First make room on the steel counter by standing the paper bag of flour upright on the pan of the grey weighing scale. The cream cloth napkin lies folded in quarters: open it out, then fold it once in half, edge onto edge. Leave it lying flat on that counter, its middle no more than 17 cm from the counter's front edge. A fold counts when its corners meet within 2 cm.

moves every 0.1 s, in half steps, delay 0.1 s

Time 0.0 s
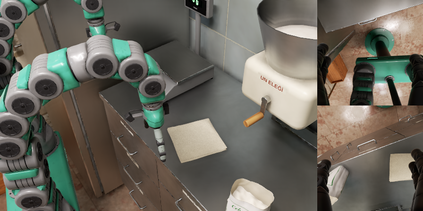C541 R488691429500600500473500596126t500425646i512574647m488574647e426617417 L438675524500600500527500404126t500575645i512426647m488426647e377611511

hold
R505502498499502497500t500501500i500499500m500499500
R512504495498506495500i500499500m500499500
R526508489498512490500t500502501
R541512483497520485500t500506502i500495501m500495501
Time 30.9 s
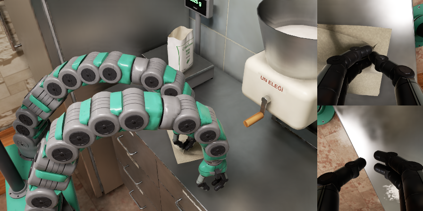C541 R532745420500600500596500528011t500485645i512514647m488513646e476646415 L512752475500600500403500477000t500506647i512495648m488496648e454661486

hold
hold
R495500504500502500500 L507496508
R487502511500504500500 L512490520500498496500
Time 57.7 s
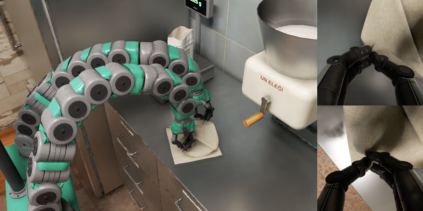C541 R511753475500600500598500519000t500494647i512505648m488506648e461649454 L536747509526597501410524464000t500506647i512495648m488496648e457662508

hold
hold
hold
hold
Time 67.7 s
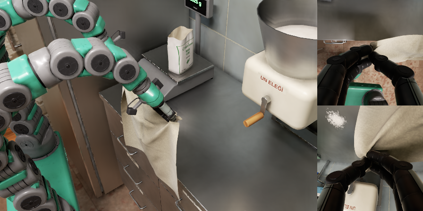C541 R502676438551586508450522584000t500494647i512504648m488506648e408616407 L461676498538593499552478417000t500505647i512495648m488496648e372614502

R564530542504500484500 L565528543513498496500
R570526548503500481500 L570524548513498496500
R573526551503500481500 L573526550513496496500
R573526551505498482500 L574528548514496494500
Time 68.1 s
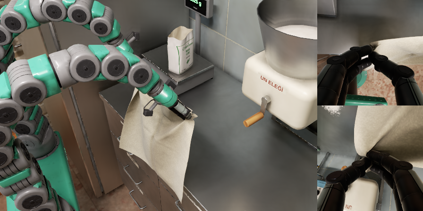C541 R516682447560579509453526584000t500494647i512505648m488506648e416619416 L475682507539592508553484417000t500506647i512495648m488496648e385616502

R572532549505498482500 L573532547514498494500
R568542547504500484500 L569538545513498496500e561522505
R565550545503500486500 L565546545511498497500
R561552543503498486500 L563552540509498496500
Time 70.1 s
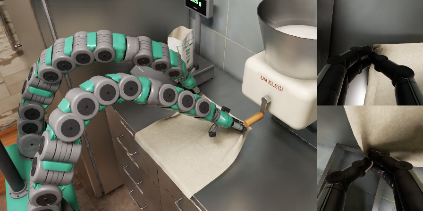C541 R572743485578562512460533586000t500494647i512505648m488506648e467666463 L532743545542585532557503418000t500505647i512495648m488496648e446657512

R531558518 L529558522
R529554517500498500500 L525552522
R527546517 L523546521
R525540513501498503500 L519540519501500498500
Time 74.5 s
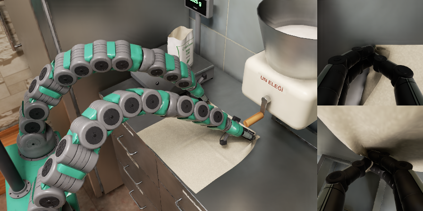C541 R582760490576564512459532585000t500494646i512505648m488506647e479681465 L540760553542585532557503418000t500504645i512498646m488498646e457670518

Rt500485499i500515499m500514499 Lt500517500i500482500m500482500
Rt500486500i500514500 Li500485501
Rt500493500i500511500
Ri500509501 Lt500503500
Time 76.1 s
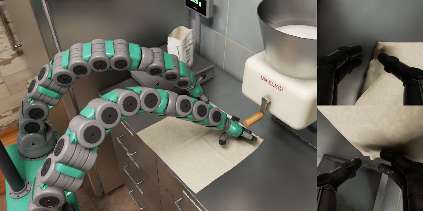C541 R580758488576564512459532585027t500479646i512526648m488520646e477678464 L537757552541585531556503418024t500521645i512480647m488480646e454667517

R465452473508512511500i500496499 L463454476499514511500
R457450462515522519500i500494498 L452450471500526518500
R449450455524534528500i500494498 L442450465500540525500e457444518
R448450453529544535500i500497499e484430458 L436452462502550530500t500501500m500499500
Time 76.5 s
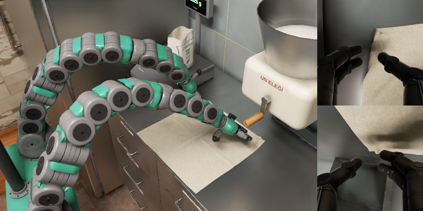C541 R572748480569571509469518593025t500479646i512522647m488520646e473664458 L528748546537590525540508409024t500521645i512480647m488480646e446657518

R444452451532552542500e491436457 L435456460503560533500
R446462452532558546500t500499500i500501500m500501500e501450460 L439466461502566535500t500501500i500498500
R449472455529562544500 L443476461503570533500t500501500m500499500
R456482459523566543500t500498500m500502500 L450484465500570530500t500501500i500498500m500498500
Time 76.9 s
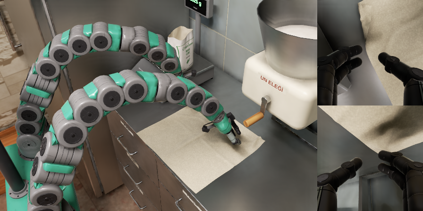C541 R560741470549587504506492600026t500478646i512521647m488521646e471653450 L515740537525596513494515401026t500522645i512479647m488479647e439649522

R460492464518570543500 L456494468500572527500t500501500
R466500466516572542500t500498500i500501500m500502500 L461500471500572527500t500502500i500499500
R467506467515570541500 L464504470499572524500t500501500
R469504468512566538500 L466506471499568524500
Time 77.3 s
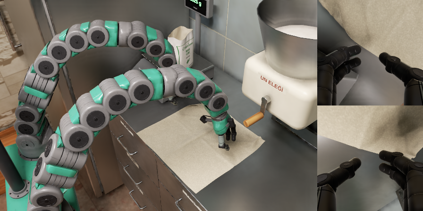C541 R552740463522597498555490583029t500476646i512522647m488523647e479653446 L506740531512599503445509417029t500524645i512478647m488477647e438648524

R472504472509560534500 L470506475499560520500
R481504476508548527500 L475504478501546516500
R486506484507534522500 L484502487499532511500
R491500491504520513500 L490500493498520508500
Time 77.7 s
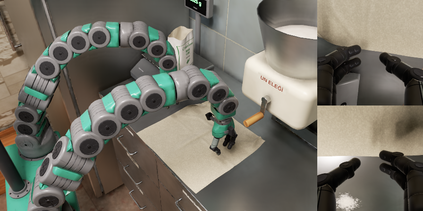C541 R546741458503600499581498559030t500476646i512523647m488523647e486655440 L501741526502600500419502441029t500524645i512477647m488477647e440649522

L496500498
R497500496
R498502499
hold
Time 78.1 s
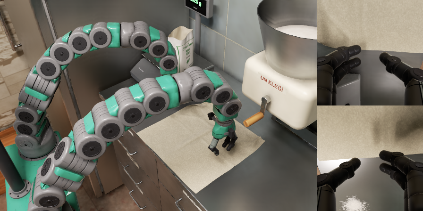C541 R546741458500600500583500556030t500476646i512523647m488523647e487656439 L500741526500600500417500444029t500524645i512477647m488477647e441649522

hold
R501512498 L502512501
R504526497 L504528505
R505544498500498500500 L507544508502498501500
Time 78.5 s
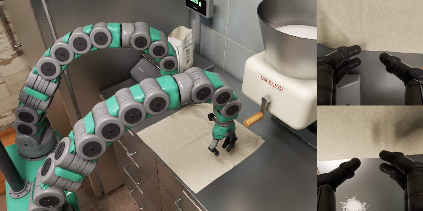C541 R546743458500600500583500556030t500476646i512523647m488523647e488657439 L501743526500600500417500444029t500524645i512477647m488477647e442651523

R508554497501496498500 L511554510
R508560497 L512560511501496498500
R506558497501498498500 L512560511
R505554498501498498500 L509554509
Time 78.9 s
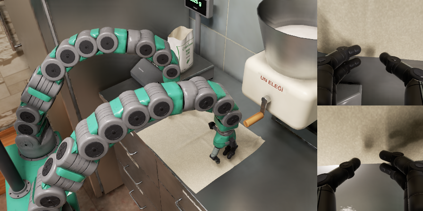C541 R548755457500600500582499558030t500476646i512523647m488523647e491662440 L503755528501600500419501442029t500524645i512477647m488477647e446657524

R505548498 L505546507501498498500
R503532499500498500500 L503532504
R503518499 L502518501
L500506500500500500500
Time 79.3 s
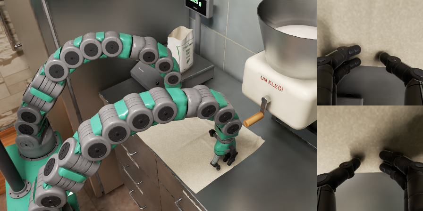C541 R548762457500600501581499559030t500476646i512523647m488523647e493666440 L504762529501600501419501441029t500524645i512477647m488477647e448661525

hold
L500502500
hold
R500502500i500501500 Lt500501500
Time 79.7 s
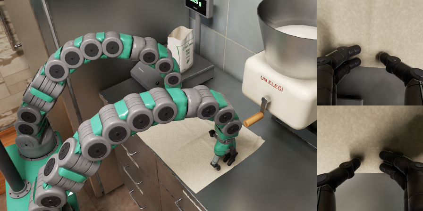C541 R548762457500600501581499559030t500476645i512523647m488523647e493666440 L504762529501600501419501441029t500524645i512477647m488477647e449661525

R494502499 L496502500500502500500
R486502497501502498500 L490502502
R477502497500504500500 L487500504500504500500
R471502496500506500500 L485500503500506500500t500501501
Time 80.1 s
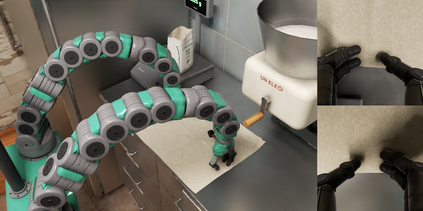C541 R546762456501600501582499558029t500477645i512523647m488523647e490664440 L503762530501600501418501442029t500524645i512477647m488477646e447660526

R471502496500506500500 L486500502i500499500
R478502495 L490500502500504500500
R490500497500502500500t500498501i500499500 L495500502
Rt500497501
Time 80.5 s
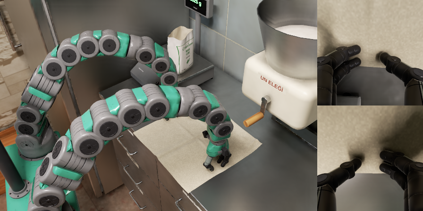C541 R541762456501600501583499555029t500477645i512523647m488523647e487662440 L500762530501600501417501445030t500524646i512477647m488477646e445659526

hold
hold
R500496500
R504490502
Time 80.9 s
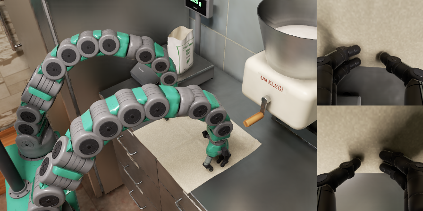C541 R541762456501600501583499555030t500476646i512523647m488523647e487662440 L500762530501600501417501445030t500524646i512477647m488477646e445659526

R512486506
R521488511t500501500
R530494516
R532500517
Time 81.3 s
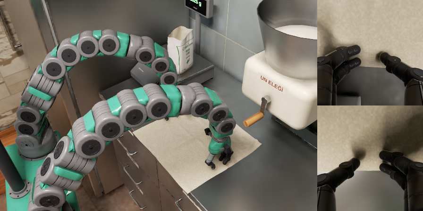C541 R545759458501600501583499555030t500475646i512523647m488523647e490663441 L500762530501600501417501445030t500524646i512477647m488477646e445659526

R525508513 Lt500500499
R516512508
R505514503
R502510501
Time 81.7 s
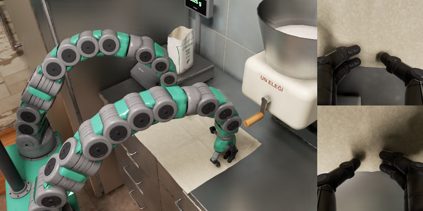C541 R549762460501600501583499555030t500476646i512523647m488523647e493667442 L500762530501600501417501445030t500524645i512477647m488477646e446659526

hold
R500502500 Lt500500501
hold
hold
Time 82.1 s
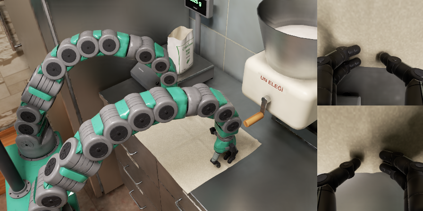C541 R549762460501600501583499555029t500476646i512523647m488523647e493667442 L500762530501600501417501445030t500524646i512477647m488477646e446659526

Rt500503500i500497500m500497500 Lt500497500i500503500m500502500
Rt500505500i500495500m500495500 Lt500494500i500505500m500505500
Rt500505500i500495500 L500502500i500505500
Rt500505500i500495500m500495500 Lt500495500i500505500m500505500
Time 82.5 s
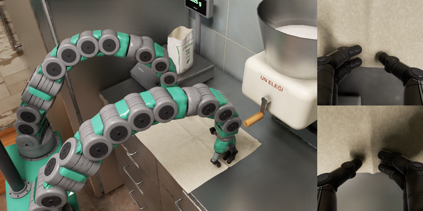C541 R549762460501600501583499555021t500480645i512519647m488519647e493667442 L500762530501600501417501445022t500520646i512480647m488481646e446659526

Rt500505500i500495500m500495500 Lt500495500i500505500m500505500
Rt500505500i500495500m500495500 Lt500495500i500505500m500505500
Rt500505500i500495500m500495500 Lt500495500i500505500m500505500
Rt500504500i500495500m500495500 Lt500495500i500505500m500505500
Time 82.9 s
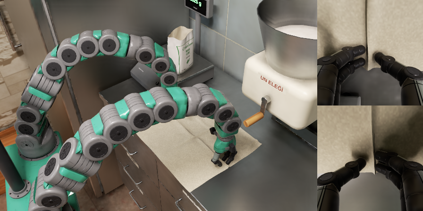C541 R549762460501600501583499555010t500487645i512513647m488514647e493667442 L500762530501600500417501445010t500514645i512486647m488486647e446659526

Rt500504500i500495500m500495500 Lt500495500i500505500m500505500
Rt500504500i500495500m500495500 Lt500495500i500505500m500505500
Rt500504500i500495500m500495500 Lt500495500i500506500m500505500
Rt500504500i500495500m500495500 Lt500495500i500506500m500505500
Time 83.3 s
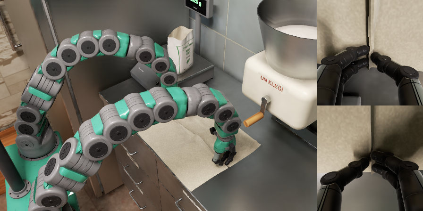C541 R549762460501600501583499555000t500491645i512508647m488508647e493667442 L500762530501600501417501445000t500508645i512492647m488492647e446659526

Rt500504500i500495500m500495500 Lt500495500i500506500m500505500
Rt500504500i500494500m500495500 Lt500495500i500506500m500505500
Rt500505500m500494500 Lt500499499i500506499m500506499
Lt500494498i500506498m500505498
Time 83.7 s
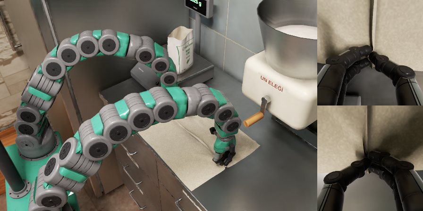C541 R549762460501600501583499555000t500493646i512504648m488504648e493667442 L500762530501600501417501445000t500507647i512494648m488495648e445659526

R500504500t500505498i500495498m500496498 Lt500490495i500508496m500508496
Rt500509495i500491496m500493496 Lt500487494i500510495m500509495
Rt500512494i500489495m500491495 Lm500509496
hold
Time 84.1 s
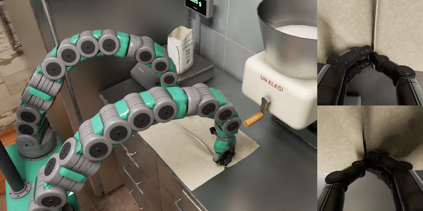C541 R549762460501600501583499555000t500496645i512503647m488500646e493667442 L500762530501600501417501445000t500506646i512495648m488495647e445659526

Lt500488495
hold
Rt500509496
Rt500511495i500491496m500492497 Lt500486493i500511495m500510495
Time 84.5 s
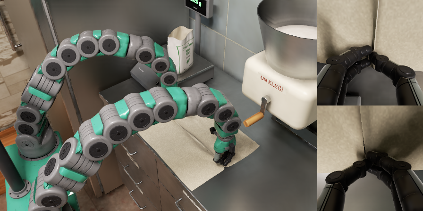C541 R549762460501600501583499555000t500496645i512501647m488501646e493667442 L500762530501600500417501445000t500506646i512495648m488495647e445659526

R500500500t500517491i500486493m500487494 L500498500t500480489i500516492m500515492
R500496500t500520488i500484491m500485492 L500494500t500477487i500518490m500517491
R500496500t500509493i500494495m500494495 Lt500487492i500509494m500508495
Rt500490500i500512500m500511500 Lt500506498i500492498m500492499
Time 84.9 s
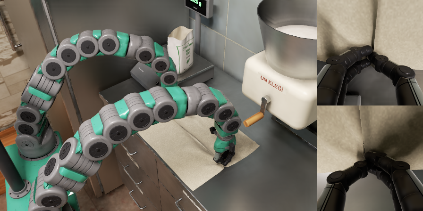C541 R549761460501600501583499555000t500499644i512498645m488500646e493666442 L500761530501600501417501445000t500505646i512495647m488495647e445659526

Rt500478502i500521501m500522501 Lt500520500i500481500m500481500
Rt500477503 Lt500523500i500479500m500478500
Ri500518502m500516501 Lt500517501m500484501
Rt500493500 Lt500506500i500493500m500493500
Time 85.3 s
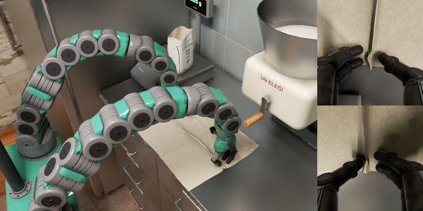C541 R549761460501600501583499555025t500477646i512518646m488520647e493666442 L500761530501600501417501445032t500526645i512476646m488476646e445659526

Li500498500
hold
hold
hold
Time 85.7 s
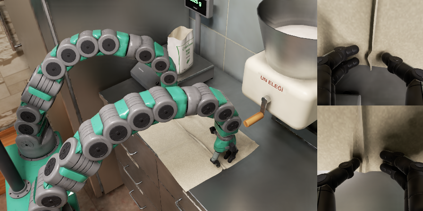C541 R549761460501600501583499555032t500475645i512524647m488524647e493666442 L500761530501600501417501445035t500527645i512474646m488474646e445659526

R502500501 L501500503
L504500505
R504500502 L506500505
R504500502 L507500504
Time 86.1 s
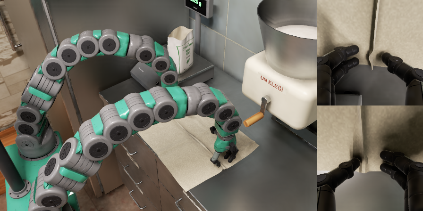C541 R549761460501600501583499555032t500475645i512524647m488524647e493667442 L501761531501600500417501445035t500527645i512474646m488474646e446659527

R504500502 L507500504
R502500501 L507498504
R504500502 L507498504
R503500504 L507500504
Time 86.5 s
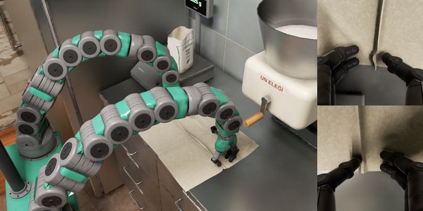C541 R550761460501600501583499555032t500475645i512524647m488524647e494667442 L502761531501600500417501445035t500527645i512474646m488474646e447660527

R503500504 L509500505
L506500505
R502504501 L503504504
R500508500 L502508501
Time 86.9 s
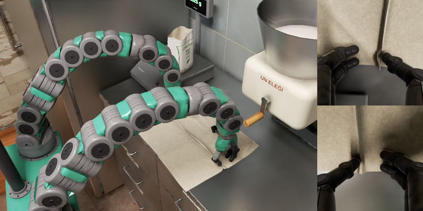C541 R551761461501600501583499555032t500475645i512524647m488524647e494668442 L504761532501600500417501445035t500527645i512474646m488474646e448661527

hold
R500502500
L498502499
hold
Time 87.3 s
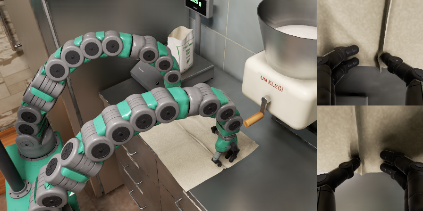C541 R551762461501600501583499555032t500475645i512524647m488524647e494668443 L504762532501600501417501445035t500527645i512474646m488474646e448661527

hold
hold
hold
R500496500
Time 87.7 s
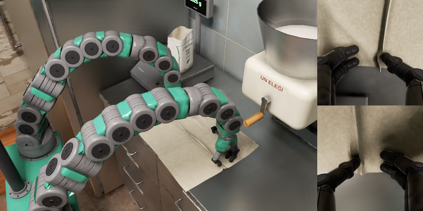C541 R551762461501600501583499555032t500475645i512524647m488524647e494668443 L504762532501600500417501445035t500526645i512474646m488474646e448661527

R498492499i500500499
R491492495
R484498492
R488504494i500500501
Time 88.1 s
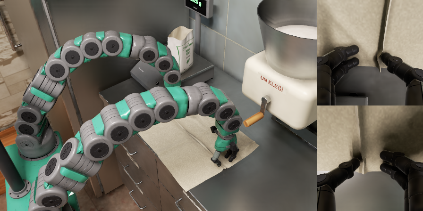C541 R549761460501600501583499555032t500475645i512524646m488524647e493666442 L504762532501600500417501445035t500526645i512474646m488474646e448661527

R495510497i500500501
Lt500501501
hold
R503502499t500502500i500497500m500497500 Lt500498500i500502500m500503500
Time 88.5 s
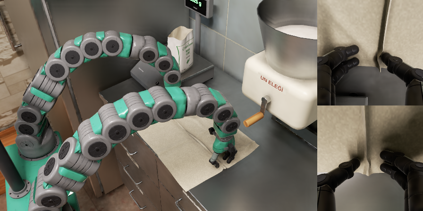C541 R548762460501600501583499555031t500475645i512524647m488524647e492666442 L504762532501600500417501445035t500527646i512474646m488474646e448661527

Rt500504500i500495500m500495500 Lt500495500i500504500m500505500
Rt500504500i500495500 Lt500494500i500504500
Rt500504500i500495500m500495500 Lt500495500i500504500m500505500
Rt500504500i500495500m500495500 Lt500495500i500504500m500505500
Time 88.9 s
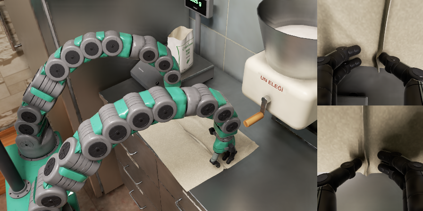C541 R548762459501600501583499555022t500479645i512519647m488519647e492666442 L504762532501600500417501445025t500521646i512478646m488479646e448661527

Rt500504500i500495500m500495500 Lt500495500i500504500m500505500
Rt500504500i500495500m500495500 Lt500495500i500504500m500505500
Rt500504500i500495500m500495500 Lt500495500i500504500m500505500
Rt500504500i500495500m500495500 Lt500495500i500504500m500505500
